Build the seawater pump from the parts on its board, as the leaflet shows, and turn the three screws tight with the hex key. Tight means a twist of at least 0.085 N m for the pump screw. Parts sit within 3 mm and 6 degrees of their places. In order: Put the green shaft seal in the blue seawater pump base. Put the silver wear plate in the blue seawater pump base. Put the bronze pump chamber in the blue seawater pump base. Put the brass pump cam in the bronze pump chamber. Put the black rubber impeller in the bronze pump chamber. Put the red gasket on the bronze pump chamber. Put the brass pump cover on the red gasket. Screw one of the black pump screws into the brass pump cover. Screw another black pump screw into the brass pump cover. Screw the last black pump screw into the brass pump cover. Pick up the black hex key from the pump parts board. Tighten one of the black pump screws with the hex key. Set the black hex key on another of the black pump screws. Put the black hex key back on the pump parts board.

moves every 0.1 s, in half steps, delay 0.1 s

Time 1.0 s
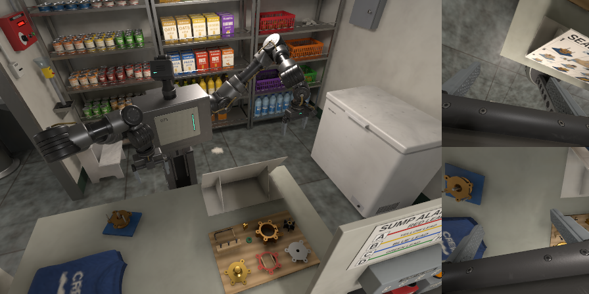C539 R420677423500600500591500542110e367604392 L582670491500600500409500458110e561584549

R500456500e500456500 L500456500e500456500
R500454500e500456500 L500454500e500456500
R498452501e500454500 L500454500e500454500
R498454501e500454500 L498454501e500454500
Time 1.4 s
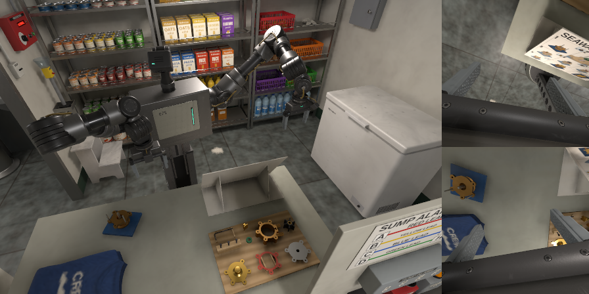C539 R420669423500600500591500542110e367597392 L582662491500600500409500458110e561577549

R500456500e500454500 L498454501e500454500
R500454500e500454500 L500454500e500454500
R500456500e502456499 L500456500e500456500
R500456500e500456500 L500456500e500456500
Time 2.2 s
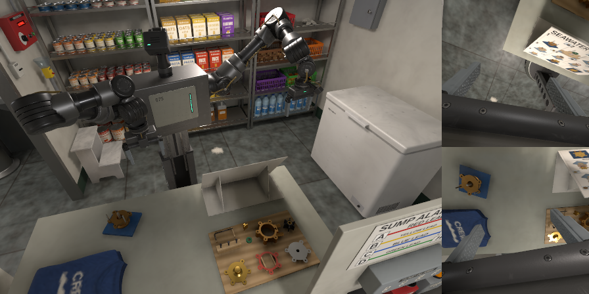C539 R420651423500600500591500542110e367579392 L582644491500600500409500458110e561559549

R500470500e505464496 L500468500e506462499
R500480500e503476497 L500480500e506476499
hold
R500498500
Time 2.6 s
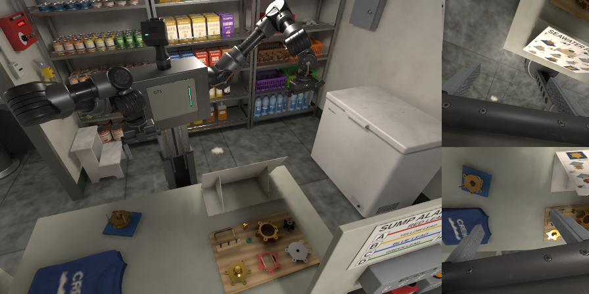C539 R420645423500600500591500542110e368572391 L582638491500600500409500458110e562552549

hold
hold
L498498501
R498498501500502500500
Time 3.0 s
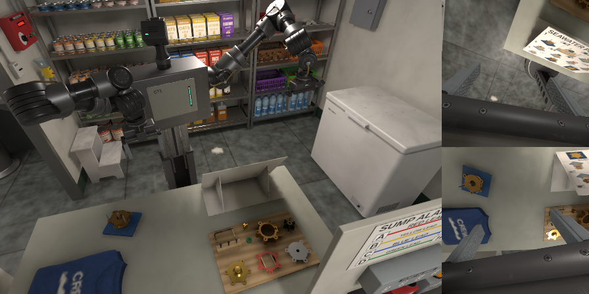C539 R420645423500600500591500542110e368572391 L582638491500600500409500458110e562552549

R500498500500532500500e491470515
R500500500500570500500e481436537
R500500500500594500500e479422548
R499498503500602500500e485446537
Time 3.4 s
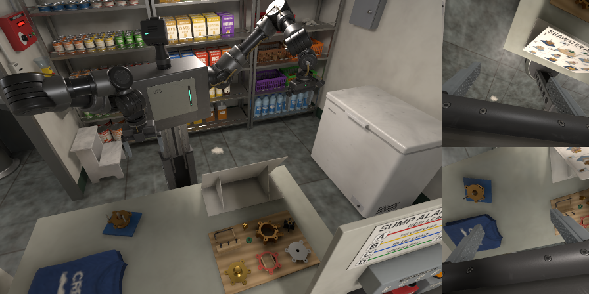C539 R420645423500600500599500513110e366566394 L582638491500600500409500458110e562552549

R501496502500604500500
R500498500502604499500
R498500496502602499500e495494504
R498502496500602500500
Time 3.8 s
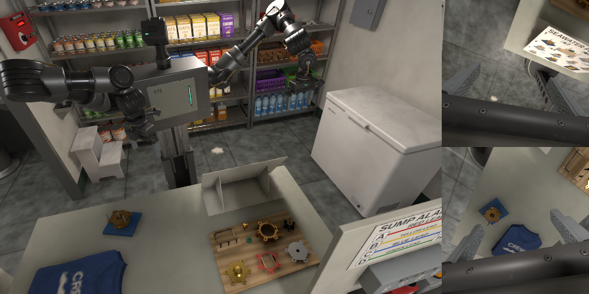C539 R420645423500600500578500438110e364559399 L582637491500600500409500458110e562552549

R500500500500602500500
R499498503500602500500e498494505
R499498503500604500500
R500500500500602500460
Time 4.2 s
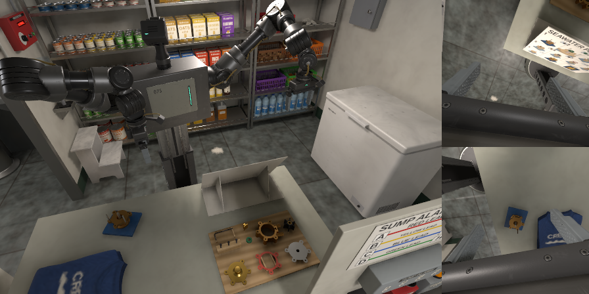C539 R420645423500600500519500402110e364558400 L582638491500600500409500458110e562552549

R498504494500574500460
R493506488500540500460
R484512474500520500500e480508498
R477518462500520500460
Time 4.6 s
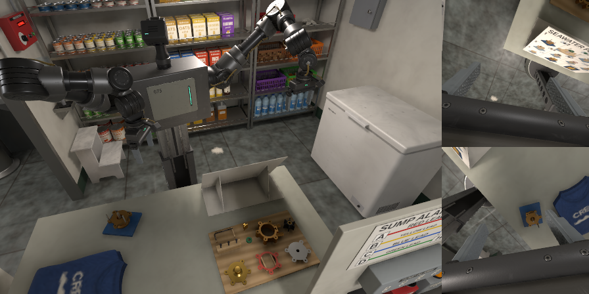C539 R419646422500600500484500401088e363559399 L582638491500600500409500458110e562552549

R468526446500528500463
R462532433500534500500e454532489
R458534424498538501500e450524495
R458534422498540501500e454524498
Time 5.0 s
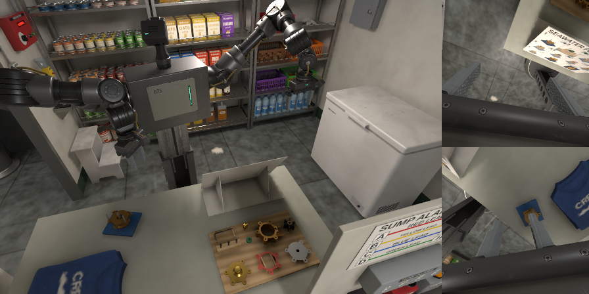C539 R413651410500600501464501407044e356564398 L582638491500600500409500458110e562552549

R458536422498540501500e453534492
R458536422498540501500e457540490
R458538422498540501500e461540491
R458538424498540501500e466538493
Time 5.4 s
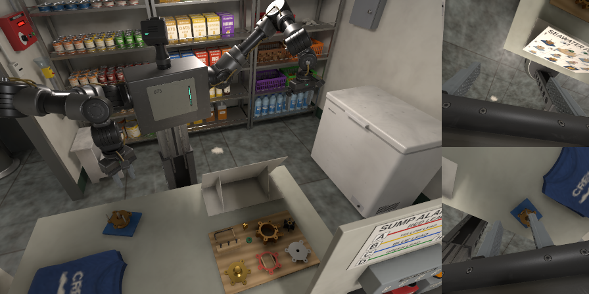C539 R403659393500600501437500422044e345572396 L582638491500600500409500458110e562552549

R464532433498536501500e473532494
R471526443498530501500e481524495
R480518459499520498500
R486510473499514498500
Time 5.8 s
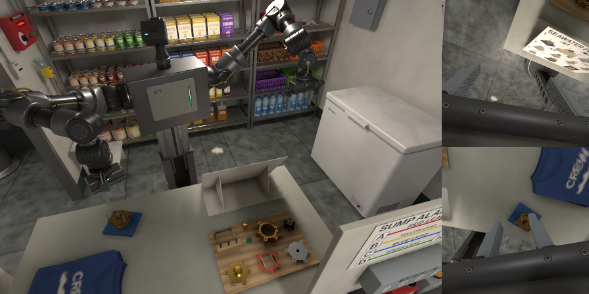C539 R397665381500600501422500437044e340578395 L582637491500600500409500458110e562552549

R493504488
hold
hold
hold
B496500500
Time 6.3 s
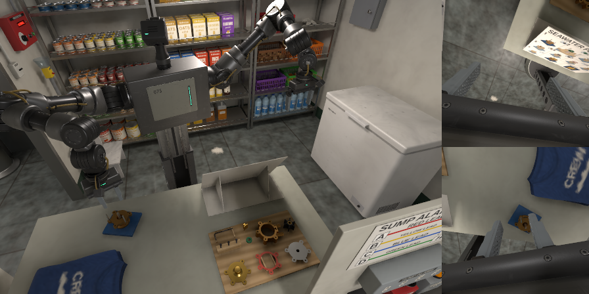C539 R396666380500600500420500440044e339579395 L582637491500600500409500458110e562552549

B488500500
B478500500
R495496509498500501500 B469500500
B460500500
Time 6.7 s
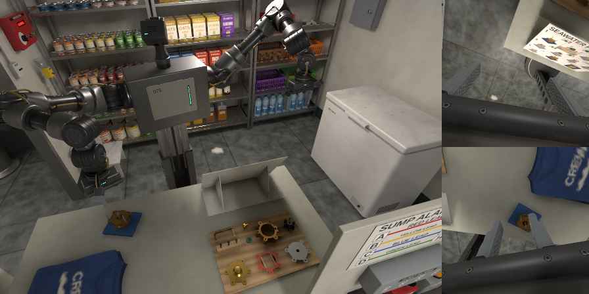C539 R394666384500600501420500440044e336579403 L580638496500600501409500458110e558552556

R497496508 B451500501
B444500501
B439500500
B436500500
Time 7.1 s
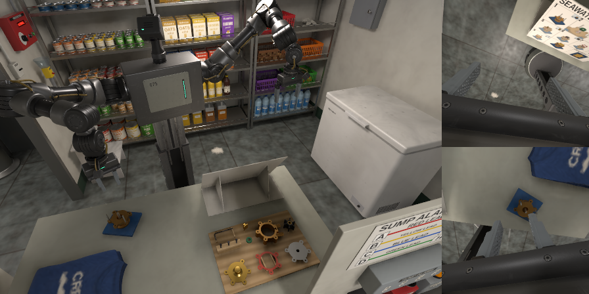C539 R386666402500600500420500439044e330578417 L572638514500600500410500457110e551552572

B433500500
B431500501
B431500500
B433500500
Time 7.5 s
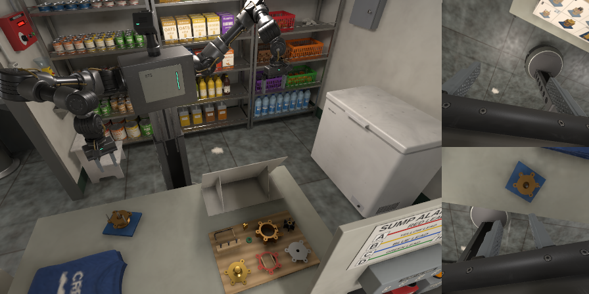C539 R374666428500600500420500439044e317578443 L560638540500600500410500457110e539552598

B436500500
B440500501
B448500501
B454500500
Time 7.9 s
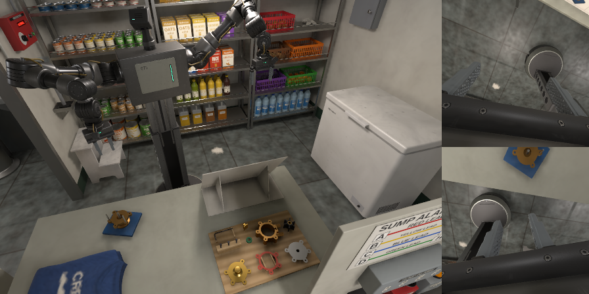C539 R362665454500600499421500439044e306578468 L548637566500600500410500457110e527552623

B463500500
B471500500
B481500500
B492500500
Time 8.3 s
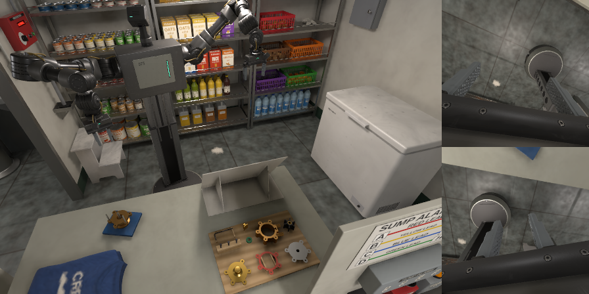C539 R355665469500600499421500439044e299578483 L540637581500600500410500457110e520552638

B498500505
B500500514
B500500526
B501500537
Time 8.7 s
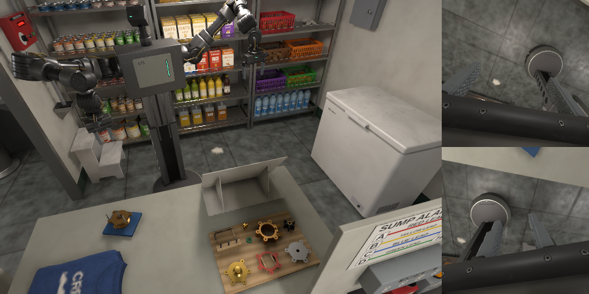C539 R358666469500600500422500437044e303579482 L540638586500600500411500455110e518552645

R503496507 L500500511 B500500548
B500500557
B500500565
B500500570
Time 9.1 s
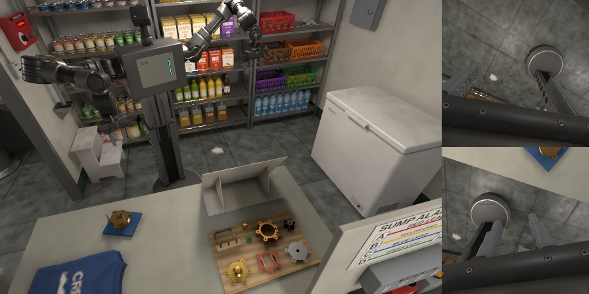C539 R376665467500600500431500428044e318578474 L542637607500600500417500444110e513552661

R501502497 B500500576
L499498503 B500500578
B500500578
B500500578
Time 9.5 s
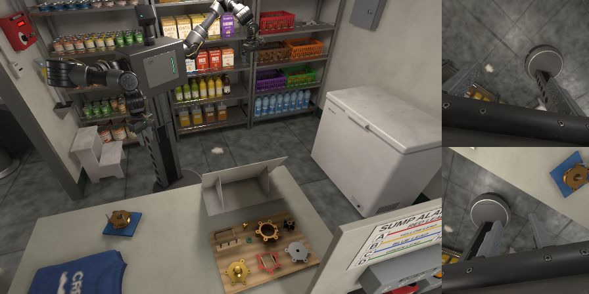C539 R408666469500600500448500414044e350579463 L539638642500600500432500427110e499552688

B500500575
L499500498 B500500572
B500500565
B500500557
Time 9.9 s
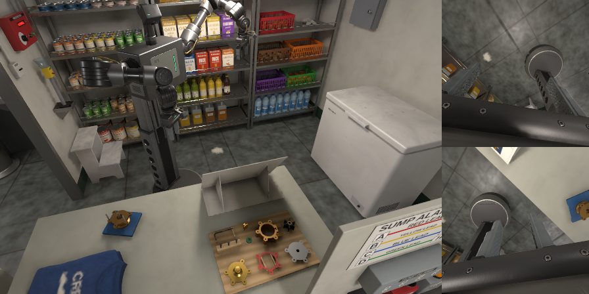C539 R442666480500600500471500404044e391578459 L526638680500600500452500412110e473552717

B500500547
L499498498 B500500538
R497500499 B500500526
R497500497 L500500496 B500500514
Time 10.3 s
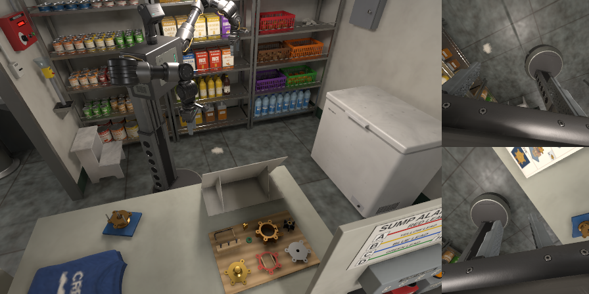C539 R458666488500600500483500401044e406578461 L517638697500600500463500407110e462552725

L501500493 B502500505
B508500500
B517500497
B528500496
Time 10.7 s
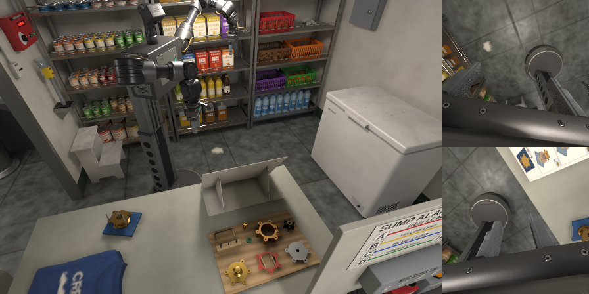C539 R462665489500600500486500401044e413579460 L516637699500600500465500406110e463552725

B537500495
B546500495
B553499494
R503502497 B559499493
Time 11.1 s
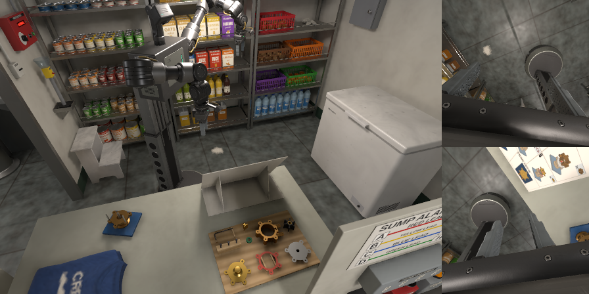C539 R474665484500600500485500401044e423579455 L530637693500600500464500407110e476552720

B563499494
B567500495
B570500494
B571499492
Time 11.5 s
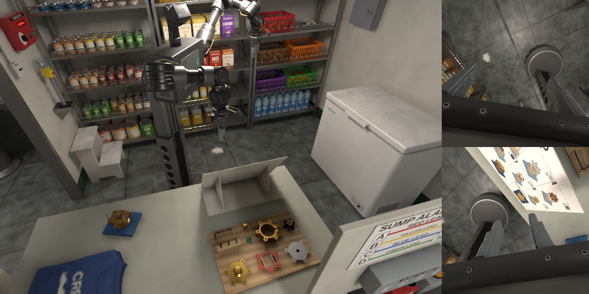C539 R496665472500600500483500402044e445579445 L557637680500600500462500407110e503552709

B568499491
B567499494
B561500496
B557500495
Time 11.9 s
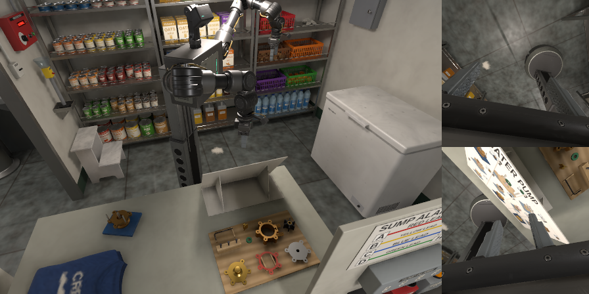C539 R522666459500600500480500402044e469579433 L587638665500600500460500408110e533552695

B550500494
B542500494
B533500496
B523500498
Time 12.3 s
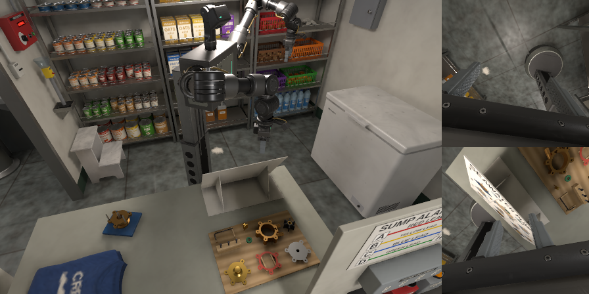C539 R542666448500600500479500402044e489579423 L610638654500600500459500409110e558552684

B514500499
hold
hold
hold
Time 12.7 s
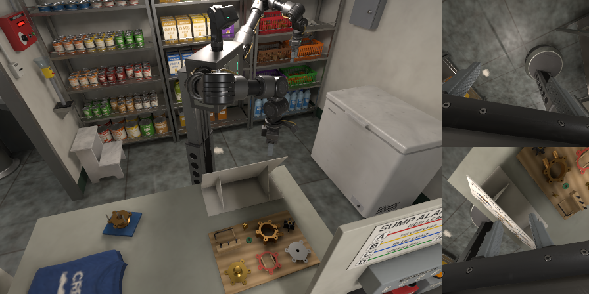C539 R545666446500600500479500402044e492579421 L615638651500600500459500409110e561552682

hold
L504500498
hold
hold
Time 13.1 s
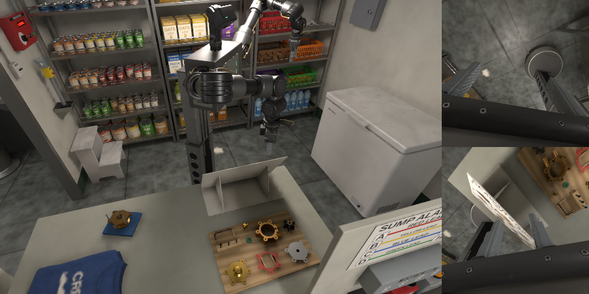C539 R545665446500600500479500402044e492579421 L614638652500600500459500409110e561552682

hold
hold
R496506495
R494518487
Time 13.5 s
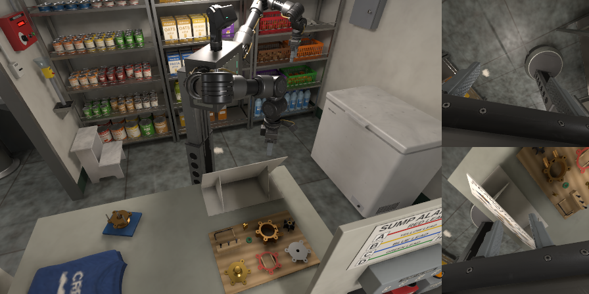C539 R545665446500600500479500402044e492579421 L614637652500600500459500409110e561552682

R490536472
R484550459
R476566445
R470578437
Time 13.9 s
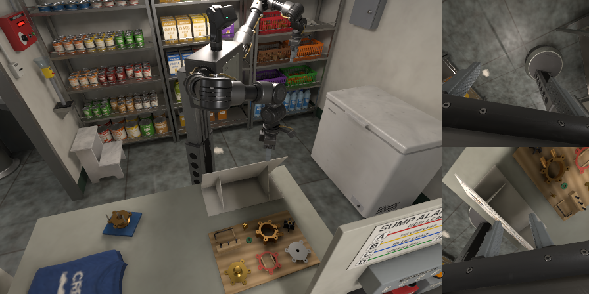C539 R543673440500600500479500402044e488586417 L615638651500600500459500409110e561552682

R467588434
R469590433
R472592429
R473590429e469570483
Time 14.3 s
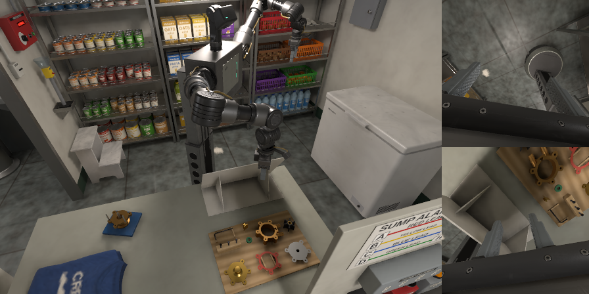C539 R536691427500600500479500402044e482597413 L614637651500600500459500409110e561552682

R472590429e468572486
R469588428e474562490
R471588428e480562494
R472586429
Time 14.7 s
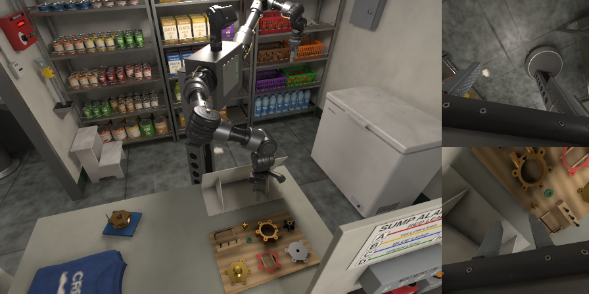C539 R531709412500600500479500402044e478610411 L614637651500600500459500409110e561552682

R470590430
R472588429
R472592431
R475592437
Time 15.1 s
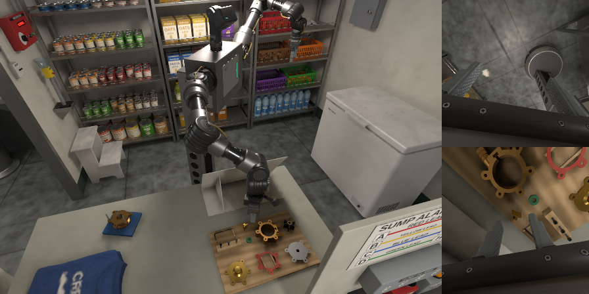C539 R525725400500600500479500402044e478618411 L614637651500600500459500409110e561552682

R482590458
R490584478
R499568494
R502550499
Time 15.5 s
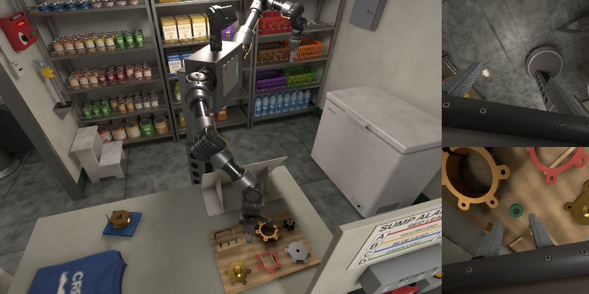C539 R521743391500600500479500402044e483630413 L614637651500600500459500409110e561552682

R503534501
R500524500
R500514500
hold
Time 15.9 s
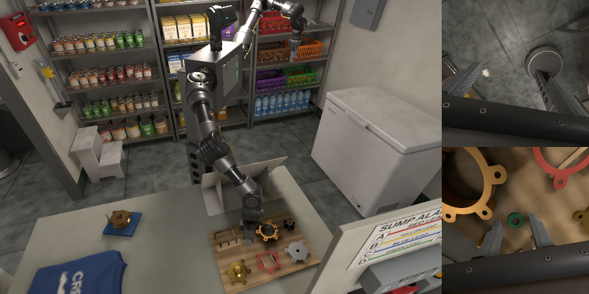C539 R521751390500600500479500402044e486636415 L614638651500600500459500409110e561552682

hold
hold
R500500500
R502502499500500500460
R502502499500500500460
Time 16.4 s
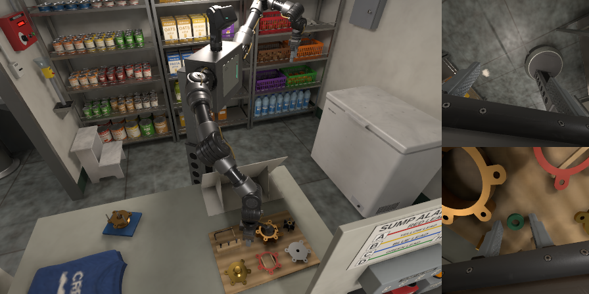C539 R521752390500600500479500402044e486636415 L614637651500600500459500409110e561552682

R500500500500500500460
R500500500500500500464
hold
hold
R498498501
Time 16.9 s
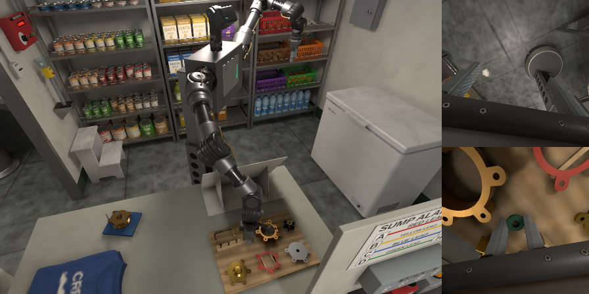C539 R522752390500600500479500402027e486637415 L614637651500600500459500409110e561552682

R498490501
R500480500
R500462500
R498446501
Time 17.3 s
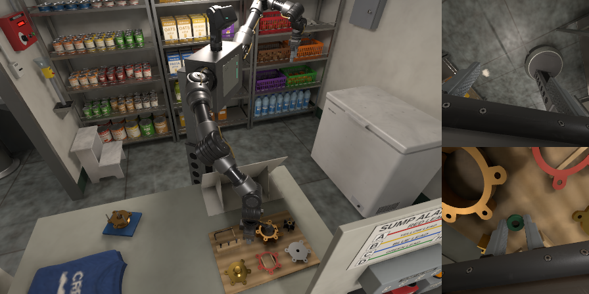C539 R522749390500600500479500402027e485635415 L614637651500600500459500409110e561552682

R497426499500504500500
R497416499501508502500e473444488
R498428496503520501500e479454492
R500448496502534499500e484470494
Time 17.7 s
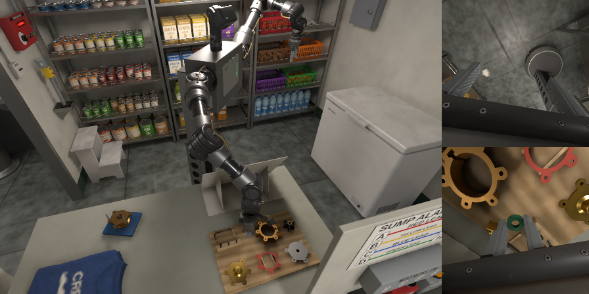C539 R521733390500600500472500404027e479624412 L614637651500600500459500409110e561552682

R499462494500540500500
R499462492500542500500
R499464492501542502500
R498464494501540502500
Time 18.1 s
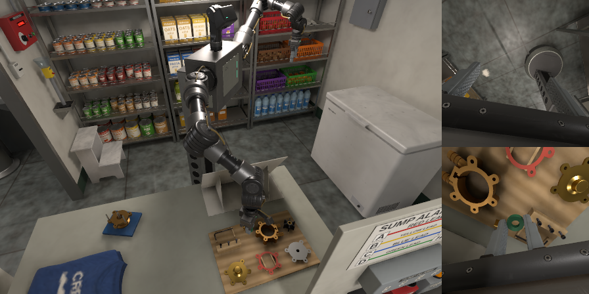C539 R521726389501600500449500414027e476621411 L614638651500600500459500409110e561552682

R500468496500534500500
R500472496500528500500
R498482496500520500500
R499488498500512500500
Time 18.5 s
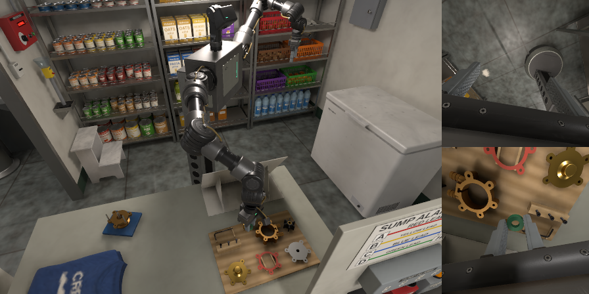C539 R521720388500600500430500428027e474618411 L614637651500600500459500409110e561552682

R499496498500506500500
R500498500
hold
hold
hold
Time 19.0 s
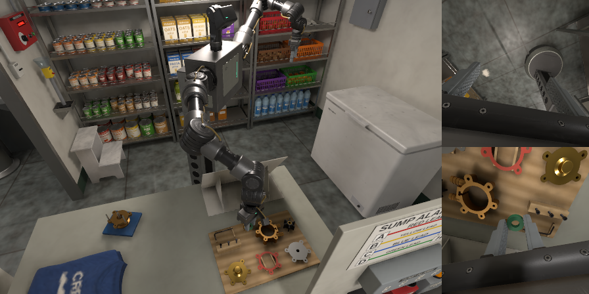C539 R521719387500600500428500430027e473618411 L614637651500600500459500409110e561552682

B500500498
B501500490
B501500479
L501500497 B501500468
R497502497 B502500459
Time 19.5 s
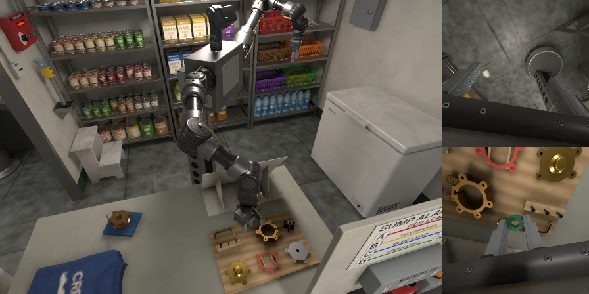C539 R516719386500600500426500432027e469618411 L617638648500600500456500410110e565552680

B503500450
L500498496 B503500442
B503500435
R497500499 B503500430
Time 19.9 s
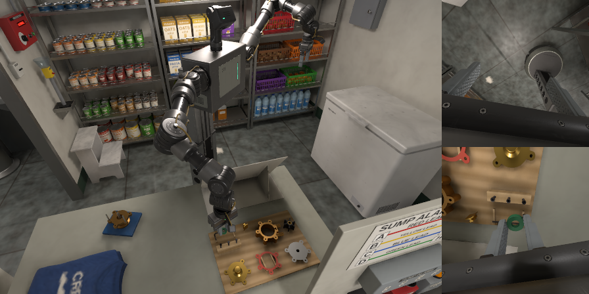C539 R489719382500600500417500444027e446618413 L627638625500600500443500418110e580552665

B503500424
B504500421
R498500501 L497500499 B504500420
L499500498 B504500419
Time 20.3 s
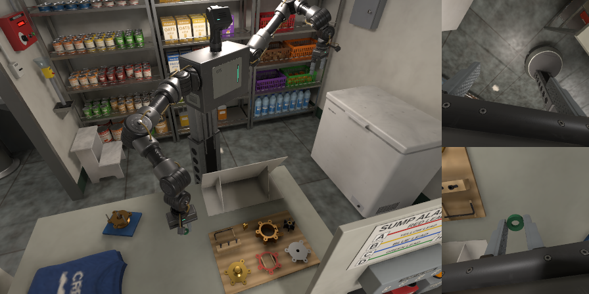C539 R442719384500600500406500466027e405618427 L637637585500600500425500434110e604552631

B504500421
B504500424
B503500428
B503500433
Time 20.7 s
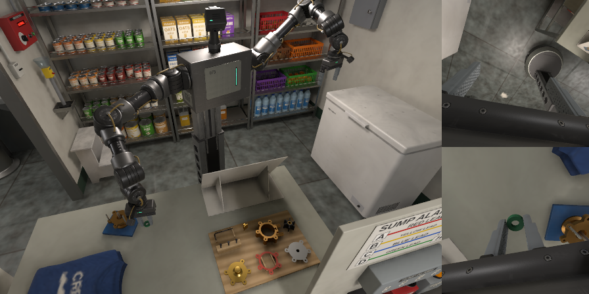C539 R406720394500600500401500486027e382618441 L638638551500600500413500451110e613552607

B503500440
L502500504 B503500449
R502498499 B502500460
R504498498 B502500469
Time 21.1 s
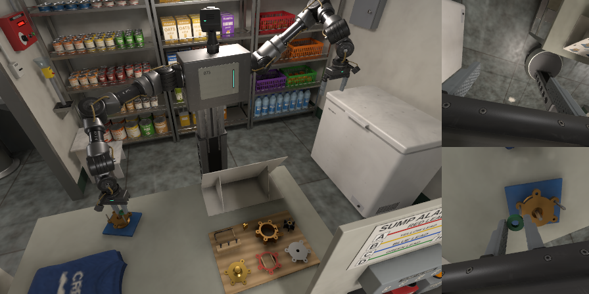C539 R373720411500600500400500506027e358618463 L632637519500600500405500469110e619552577

L502500504 B501500479
R504498500 L502500504 B501500489
L502500504
hold
